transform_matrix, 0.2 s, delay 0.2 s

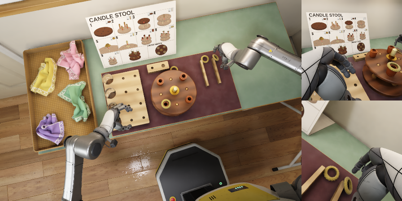R 710 -257 68, -3 6 -100, 100 -2 -3, 54, tips 11 1 134, 16 96 136, 7 47 80, -11 43 71. L 529 283 192, -13 -60 -79, -98 20 0, 55, tips 13 -15 134, 26 -86 135, 7 -86 136, -11 -43 71. Base. Camera 423 217 1087, 17 -6 -98, -30 -95 0
right matrix: 0.024 0.999 -0.029 0.710 0.998 -0.023 0.056 -0.257 0.055 -0.030 -0.998 0.068; gripper: 0.054; thumb: 0.011 0.001 0.134; index: 0.016 0.096 0.136; middle: 0.007 0.047 0.080; ring: -0.011 0.043 0.071
left matrix: -0.159 -0.979 -0.126 0.529 -0.772 0.202 -0.603 0.283 0.616 0.001 -0.788 0.192; gripper: 0.055; thumb: 0.013 -0.015 0.134; index: 0.026 -0.086 0.135; middle: 0.007 -0.086 0.136; ring: -0.011 -0.043 0.071
base: 0.000 0.000 0.000

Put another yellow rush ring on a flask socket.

right matrix: -0.105 0.990 -0.091 0.729 0.979 0.119 0.168 -0.272 0.177 -0.071 -0.982 0.067; gripper: 0.041; thumb: 0.012 0.011 0.134; index: 0.016 0.088 0.136
left matrix: -0.159 -0.979 -0.126 0.529 -0.772 0.202 -0.603 0.282 0.616 0.001 -0.788 0.192; thumb: 0.012 -0.015 0.134; ring: -0.011 -0.044 0.071
